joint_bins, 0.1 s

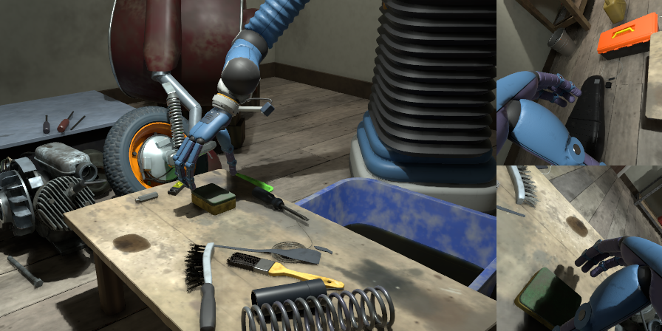R joints 17 39 0 100 10 -72 55, 658 -609 312, 0 1 -100, 71 -71 0, 102, tips 15 -17 142, 23 100 142, 6 100 142, -11 101 137. L joints 66 2 -31 94 7 -100 32, 875 -15 653, 0 0 -100, -100 0 0, 116, tips 15 27 139, 23 -111 142, 6 -111 142, -11 -112 137. Torso joints 105. Camera 1708 -416 770, -92 -10 -38, -10 99 -1

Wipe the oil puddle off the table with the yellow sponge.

128 127 126 126 126 131 127 204 128 130 129 128 125 128 128 125 128 128 126 128 128 128 128 128 128 128 128 255 128 128 128 128 128 128 128 128 128 128 128 128 128
